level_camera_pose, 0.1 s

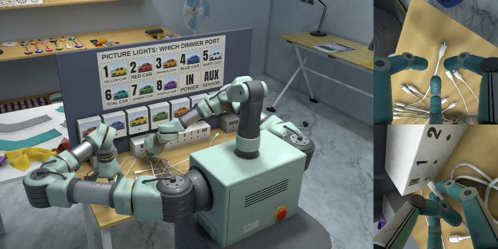R -180 887 1404, -47 73 50, 29 66 -69, 20, tips 0 28 102, 8 4 147, -15 5 151. L -276 857 1082, 0 100 0, -100 0 7, 27, tips 0 22 132, 19 -11 132, -19 -11 132. Base. Camera 924, 0 47 88, 100 0 0
R455722601453573550529566431020t500500500i500500500m500500500 L431714520500600500400500507027t500500500i500500500m500500500 B500500500

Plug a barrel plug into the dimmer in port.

R455722602453573550529566431005t500500501i491499496m510498496 Lm501500500
